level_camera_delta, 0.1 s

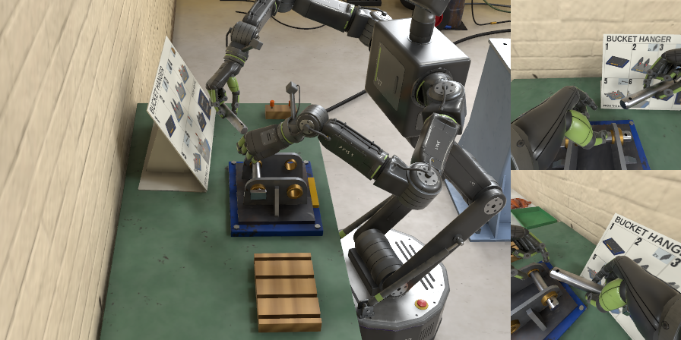R -42 1037 1598, 23 88 -41, -87 0 -49, 9, tips 18 30 125, 17 64 126, 7 45 63, -10 42 56, -22 42 51. L 29 1053 1452, -17 81 56, 95 -1 31, 29, tips 15 -16 124, 15 -77 125, 6 -43 74, -10 -40 66, -21 -39 60. Base. Camera 2072, 2 61 79, 100 -3 0

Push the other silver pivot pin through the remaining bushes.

R511497508500482499491t503521493i501480493m500499500r500500500l501499500 L500500500500500500501t500500500i500500500m500500499r500500500l500500500 B500500500
